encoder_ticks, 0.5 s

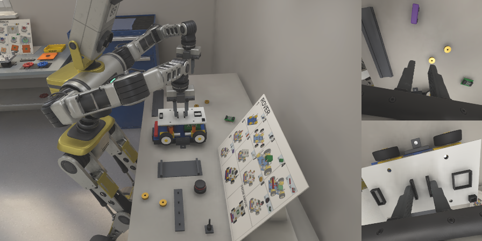R joints 113 1 -104 89 -66 78 -27, 377 72 126, 0 -1 -100, 94 34 0, 33. L joints 114 83 -92 119 104 -108 -51, 330 360 181, 0 0 -100, 100 1 0, 26. Torso joints 370. Base. Camera 665 -789 753, -26 76 -59, 95 30 -3
3338,2054,866,3063,1298,2939,1742,33,3348,2988,1004,3400,3231,824,1470,26,370,0,0,2048

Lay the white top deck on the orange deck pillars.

3324,2052,855,3069,1284,2923,1749,0,3348,2988,1004,3400,3232,824,1470,26,370,0,0,2048
